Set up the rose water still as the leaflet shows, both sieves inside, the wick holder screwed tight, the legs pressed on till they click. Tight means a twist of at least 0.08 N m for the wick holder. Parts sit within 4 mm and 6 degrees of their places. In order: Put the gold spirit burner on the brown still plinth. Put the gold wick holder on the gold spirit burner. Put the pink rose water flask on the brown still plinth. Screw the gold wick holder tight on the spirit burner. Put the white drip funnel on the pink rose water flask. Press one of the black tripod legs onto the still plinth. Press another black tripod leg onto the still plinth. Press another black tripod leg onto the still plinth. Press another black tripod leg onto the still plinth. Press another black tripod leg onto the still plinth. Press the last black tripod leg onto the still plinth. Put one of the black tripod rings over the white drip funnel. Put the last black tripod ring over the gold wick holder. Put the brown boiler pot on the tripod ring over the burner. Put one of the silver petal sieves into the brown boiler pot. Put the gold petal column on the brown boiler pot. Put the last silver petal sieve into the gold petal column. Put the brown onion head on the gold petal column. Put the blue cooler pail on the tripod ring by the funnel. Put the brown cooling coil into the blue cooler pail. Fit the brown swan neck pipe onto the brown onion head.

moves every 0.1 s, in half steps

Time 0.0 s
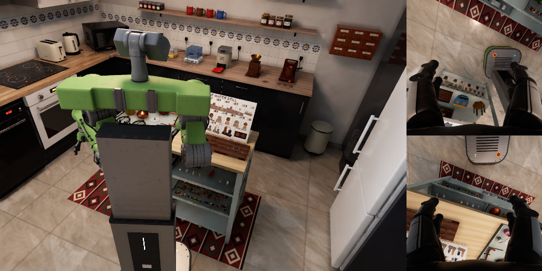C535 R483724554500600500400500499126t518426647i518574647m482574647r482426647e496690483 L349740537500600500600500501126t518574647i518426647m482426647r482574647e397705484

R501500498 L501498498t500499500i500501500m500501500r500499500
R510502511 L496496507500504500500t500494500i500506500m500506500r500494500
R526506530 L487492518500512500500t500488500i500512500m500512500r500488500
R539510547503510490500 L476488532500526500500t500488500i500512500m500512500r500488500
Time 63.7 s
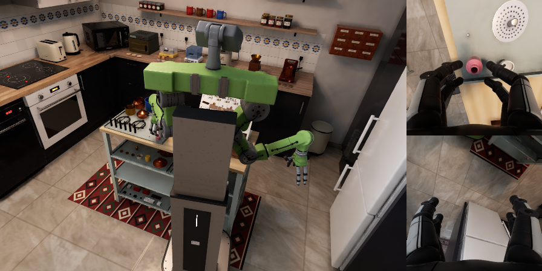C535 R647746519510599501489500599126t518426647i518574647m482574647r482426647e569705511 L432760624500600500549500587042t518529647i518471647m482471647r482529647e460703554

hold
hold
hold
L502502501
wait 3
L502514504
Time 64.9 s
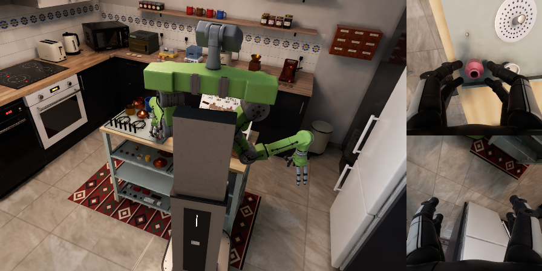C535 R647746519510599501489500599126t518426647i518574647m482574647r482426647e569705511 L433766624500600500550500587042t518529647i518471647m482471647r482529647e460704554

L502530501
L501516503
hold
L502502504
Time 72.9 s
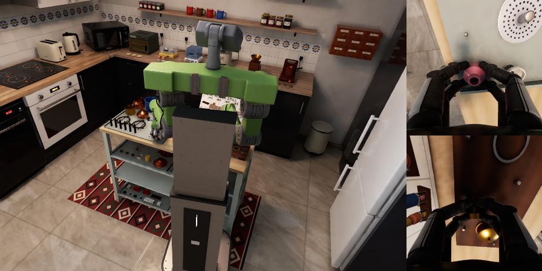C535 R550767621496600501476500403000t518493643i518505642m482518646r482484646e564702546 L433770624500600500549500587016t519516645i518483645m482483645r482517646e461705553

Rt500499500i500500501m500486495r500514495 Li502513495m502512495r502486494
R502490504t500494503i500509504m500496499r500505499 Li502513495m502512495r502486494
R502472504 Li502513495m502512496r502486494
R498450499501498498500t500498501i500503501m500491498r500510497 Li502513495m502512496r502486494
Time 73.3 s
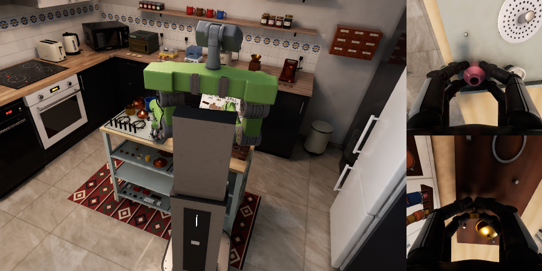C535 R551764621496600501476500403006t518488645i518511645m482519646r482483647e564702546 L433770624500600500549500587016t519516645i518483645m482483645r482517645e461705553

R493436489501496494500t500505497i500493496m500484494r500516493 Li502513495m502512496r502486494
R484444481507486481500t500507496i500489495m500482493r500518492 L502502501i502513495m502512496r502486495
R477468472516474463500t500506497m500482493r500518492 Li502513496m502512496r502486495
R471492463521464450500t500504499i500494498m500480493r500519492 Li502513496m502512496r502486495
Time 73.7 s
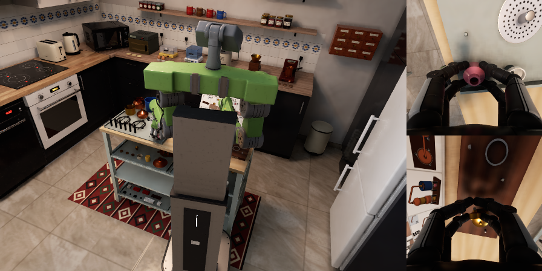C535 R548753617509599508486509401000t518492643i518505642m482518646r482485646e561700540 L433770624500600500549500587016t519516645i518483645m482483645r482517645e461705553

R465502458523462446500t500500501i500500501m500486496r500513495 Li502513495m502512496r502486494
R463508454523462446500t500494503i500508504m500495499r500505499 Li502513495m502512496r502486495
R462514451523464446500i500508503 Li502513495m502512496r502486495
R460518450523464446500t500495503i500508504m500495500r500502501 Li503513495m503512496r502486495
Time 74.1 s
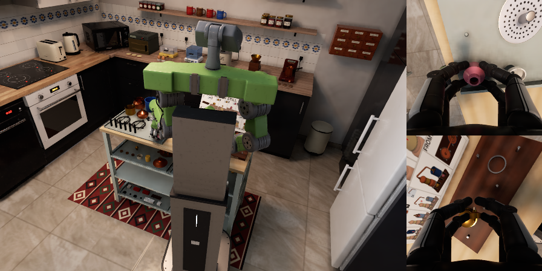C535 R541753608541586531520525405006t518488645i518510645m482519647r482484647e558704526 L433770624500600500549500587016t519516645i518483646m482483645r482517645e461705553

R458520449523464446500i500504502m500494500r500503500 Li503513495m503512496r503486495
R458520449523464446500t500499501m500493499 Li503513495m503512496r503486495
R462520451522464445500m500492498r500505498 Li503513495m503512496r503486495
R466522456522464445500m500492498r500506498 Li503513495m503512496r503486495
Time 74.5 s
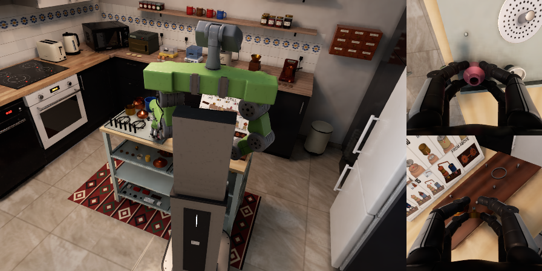C535 R532755598558559556553525419012t518486647i518514647m482518648r482482648e558707519 L433770624500600500549500587016t519516645i518483646m482483645r482517646e461705553

R470522461522464448500m500491498r500507497 Li503513495m503512496r503486495
R474522466522464448500m500491497 Li503513495m503512496r503486495
R480522471522464448500m500491497r500508497 Li503513495m503512496r503486495
R484526476519468453500m500491497r500509497 Li503513495m503512496r503486495
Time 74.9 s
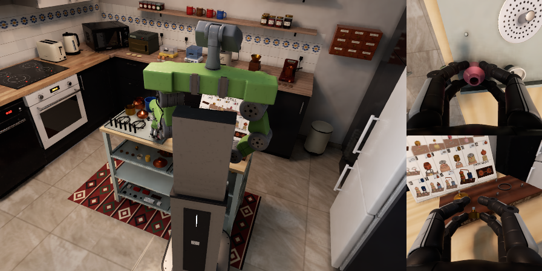C535 R526758591557525578579511439012t518486647i518514647m482517648r482482648e556709516 L433770624500600500549500587016t519516645i518483646m482483645r482517646e461705553

R488530481516474463500m500490497r500510497 Li503513495m503512496r503486495
R493534489509484477500m500490496r500511496 Li503513495m503512496r503486495
R498540496 Li503513494m503512495r503486494
R502532501m500489496r500512496 Li503513494m503512495r503486494
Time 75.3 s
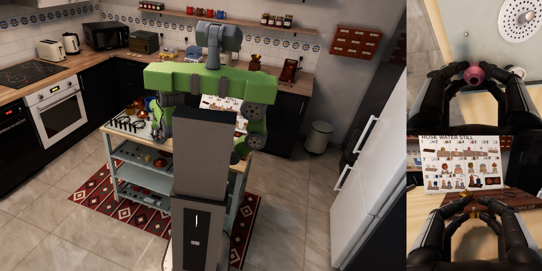C535 R523764588549508587587500450012t518486647i518514647m482516647r482482647e552712516 L433770624500600500549500587016t519516645i518483646m482483645r482517646e461705553

R503516502r500513496 Li503513495m503512496r503486495
Lt498492497i503513495m503512496r503486494
Rm500488496r500514495 Li503513495m503512496r503486494
Rr500514495 Li503513495m503512495r503486494
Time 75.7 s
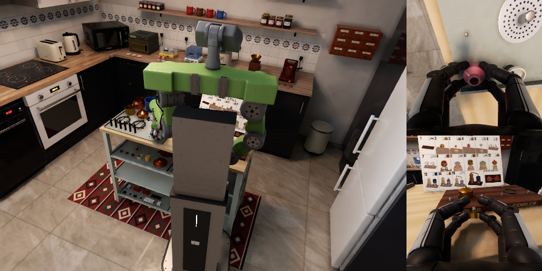C535 R524766588550509586587500450012t518486647i518514647m482517647r482482647e551712517 L433770624500600500549500587016t518516645i518483645m482483645r482517645e461705553

R502506504m500487495r500515495 Li503513495m503512495r503486494
R502510504 Li503513495m503513495r503486494
R502514501r500516494 Li503513496m503513496r503486495
R502514501m500486495r500516494 Li503513496m503513496r503486495
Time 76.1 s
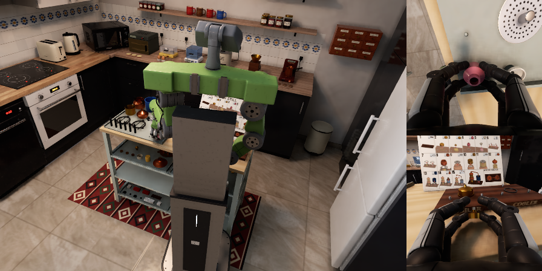C535 R524767588550509586587500450012t518486647i518514647m482517647r482483647e550712517 L433770624500600500549500587017t518516645i518483645m482483645r482516645e461705553

R503514502r500517494 Li503513495m503513495r503486494
R502514504m500485494 Li503514495m503513496r503486495
R502514504r500518494 Li503513495m503513496r503486495
R503512502m500484494r500518493 Li503513495m503513496r503486495
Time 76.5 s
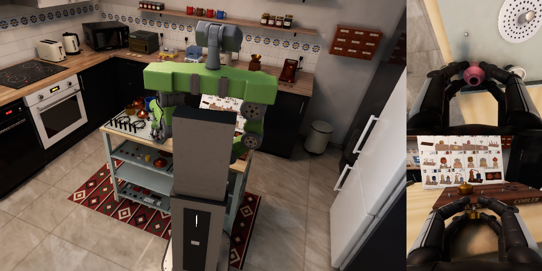C535 R523769588550509586587500450012t518486647i518514647m482517647r482483647e548713517 L433770624500600500549500587017t518516645i518483646m482483646r482516645e461705553

R503510502 Li503513495m503513495r503486495
Rr500519493 Li503513495m503513495r503486495
Rm500483493 Li503513495m503513495r503486495
Rr500519492 Li503513495m503513495r503486494
Rm500482493r500520492 Lt499493498i503513495m503513495r503486494
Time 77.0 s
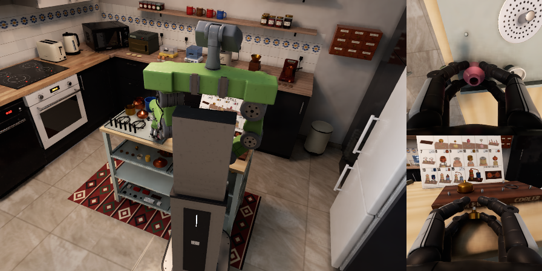C535 R524770588550509586587500450012t518486647i518514647m482517647r482484647e548713518 L433770624500600500549500587017t518516645i518483646m482483646r482516646e461705553

Li503513495m503513495r503486494
R502504501 Li503513495m503513495r503486495
R502506501m500481492r500520491 Lt499492497i503513494m503513495r503486494
Rr500521491 Li503513495m503513495r503486494
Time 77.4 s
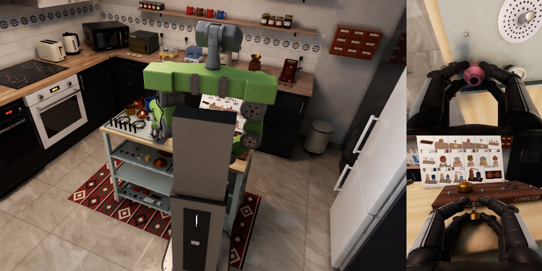C535 R523770588549509586587500450012t518486647i518514647m482517647r482484647e547713518 L433770624500600500549500587017t518516646i518483645m482483646r482517646e461705553

R503506502m500480492 Li503513495m503513495r503486494
Rr500521491 Li503513495m503513495r503486494
Li503513495m503512495r503486494
Rm500479491r500522491 Li503513495m503512495r503486494
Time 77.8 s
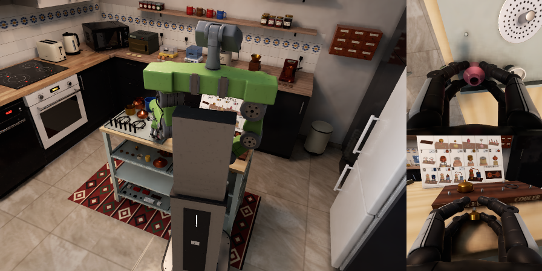C535 R523771588549509586587500450012t518486647i518514647m482517647r482484647e547713518 L433770624500600500549500587017t518516646i518484645m482483645r482517645e461705553

Rt500499500i500501500m500480491r500521491 Li503513495m503512495r503486494
Rt500493500i500507500m500485492r500515492 Li503513495m503512495r503486494
R503504502t500488500i500512500m500492493r500508493 Li503513495m503512496r503486495
R503502502i500511500m500494494r500506494 Li503513495m503512496r503486495
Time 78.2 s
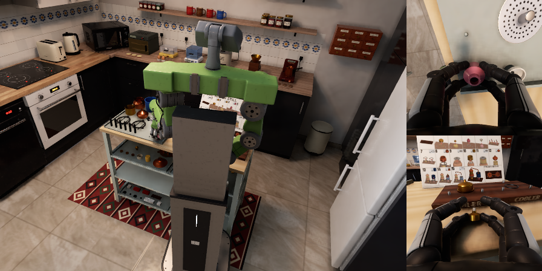C535 R523771588549509586587500450028t518478647i518521647m482517645r482483645e547713518 L433770624500600500549500587017t518516646i518484645m482483645r482517645e461705553

Rm500496495r500504495 Li503513495m503512496r503486494
Rm500497497r500503497 Li503513495m503513496r503486494
Rm500499499r500501498 Li503513495m503513496r503486494
Rm500501500r500500499 Li503513495m503513495r503486494
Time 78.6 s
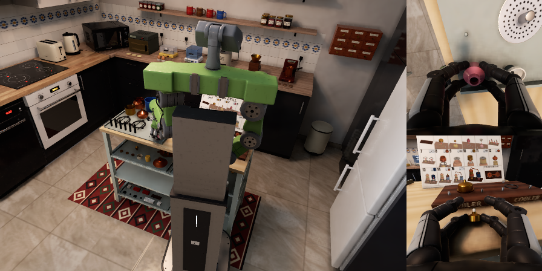C535 R524770588550509586587500450036t518474647i518526647m482518643r482482643e547713518 L433770624500600500549500587017t518516646i518483645m482483646r482517645e461705553

Rm500502501r500498501 Li503513495m503513495r503486494
Rm500503502r500497502 Li503513495m503513495r503486494
Rt500497500i500503500m500507503r500493503 Li503513495m503512495r503486494
Rt500491500i500509500m500514503r500486503 Li503513495m503512495r503486494
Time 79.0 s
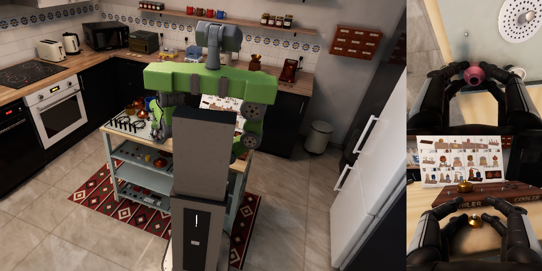C535 R523770588550509586587500450039t518472647i518527647m482523645r482478645e547713518 L433770624500600500549500587017t518516646i518484645m482483645r482517645e461705553

Rt500489500i500511500m500516502r500483502 Li503513495m503512495r503486494
Rm500513501 Li503513495m503512496r503486495
Rm500510501 Li503513495m503512496r502486495
Rm500507500 Li503513495m503512496r502486495
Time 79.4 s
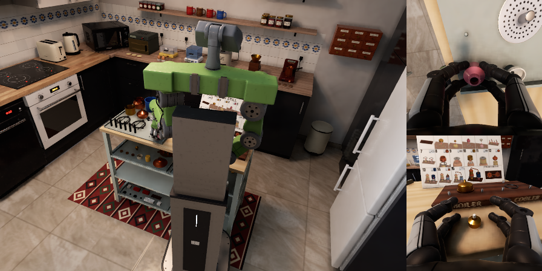C535 R523770588550509586587500450058t518463647i518537647m482538647r482464646e547713518 L433770624500600500549500587017t518516646i518484645m482483645r482517645e461705553

Rm500505500 Li502513495m502512496r502486494
Li502513495m502512496r502486494
Li502513495m502512496r502486494
Li502513495m502513496r502486495
Rm500499500 Li502513495m502513496r502486495
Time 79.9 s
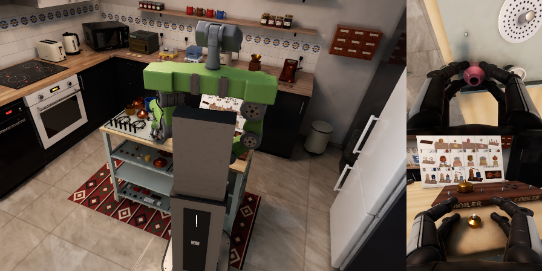C535 R523770588550509586587500450058t518463647i518537647m482541647r482463646e547713518 L433770624500600500549500587017t518516646i518483645m482483645r482517645e461705553

Li502513495m502513496r502486495
Rm500498500 Li502513496m502512496r502486495
R502498504m500498500 Li502513495m502512495r502486494
R502476504m500498500r500499501 Li502513495m502512495r502486494
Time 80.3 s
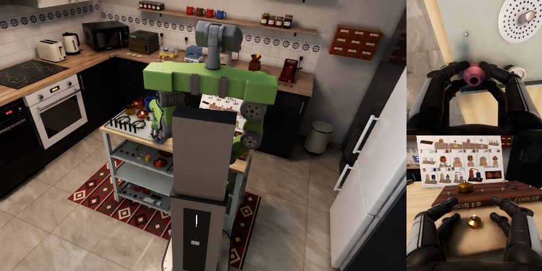C535 R524770588550509586587500450058t518463647i518537647m482539647r482463646e548713518 L433770624500600500549500587017t518516646i518483646m482483645r482517645e461705553

R505454503498500503500t500504500i500497500m500497500r500503501 Li502513495m502513495r502486494
R512446503493506512500t500509500i500491500m500492500r500509500 Li502513495m502512496r502486495
R522448502487514525500t500511500i500489500m500488500r500512500 Li502513495m502512496r502486495
R527454505481524540500t500506500i500495500m500489500r500505500 Li502513495m502512496r502486495
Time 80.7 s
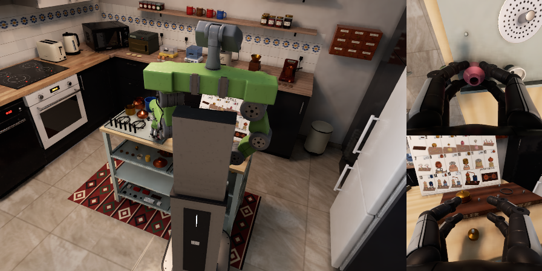C535 R526759587553522582583507445041t518472647i518529647m482531647r482471647e557710515 L433770624500600500549500587017t518516646i518483646m482483645r482517645e461705554

R530462504474528550500t500504500i500495500m500495500r500505500 Li502513495m502513496r502486495
R526468504471530552500t500503499i500497499m500498499r500503499 Li502513495m502513496r502486495
R521472504471530552500t500507498i500490498m500493498r500510498 Li502513495m502513496r502486495
R511476505469532554500t500502499i500498499m500497499r500502499 Li502513495m502513495r502486494
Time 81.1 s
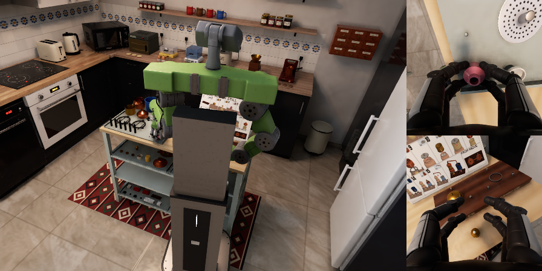C535 R531753587553558562564522426030t518477646i518523646m482525646r482477646e565706512 L433770624500600500549500587017t518516646i518483646m482483646r482517646e461705554

R503482502468532553500t500499501i500501501m500500501r500499501 Li502513495m502513495r502486494
R492488502468532553500m500502501 Li502513495m502513495r502486494
R486494501468532553500t500498501i500502501r500498501 Li502513495m502513495r502486494
R480502502467532550500 Li502513495m502513496r502486495
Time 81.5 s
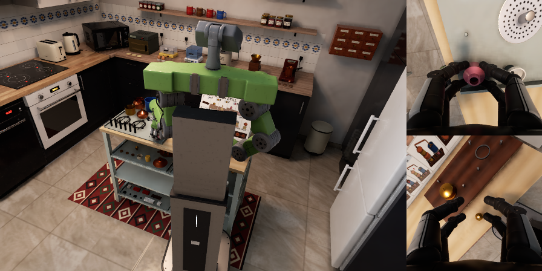C535 R528751586536586535536522409035t518475647i518526647m482526646r482475647e564704514 L433770624500600500549500587017t518516646i518483646m482483646r482517645e461705553

R476512504465532549500 Li502513495m502513496r502486495
R470524507465534549500 Li502513495m502513496r502486495
R470534507467534546500t500497500i500503500m500503500r500497500 Li502513495m502513495r502486494
R473542507472528539500t500491500i500508500m500509500r500491500 Li502513495m502513495r502486494
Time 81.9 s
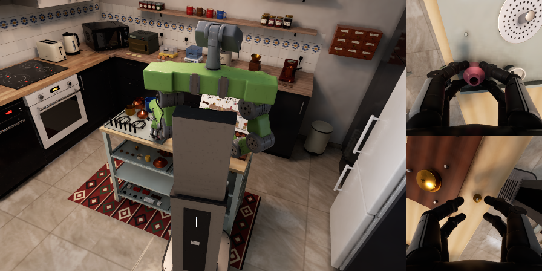C535 R521756586510599507508507401038t518473647i518527647m482527647r482473647e561704521 L433770624500600500549500587017t518516646i518483646m482483646r482517646e461705553

R481548505478520529500t500500499i500499500m500499500r500500499 Li502513495m502513495r502486494
R489550503488512516500t500503500i500498500m500498500r500502500 Li502513495m502513495r502486495
R497546501 Li502513495m502513495r502486495
R500530500502500501500i500498500m500498500 Li502513495m502513495r502486495
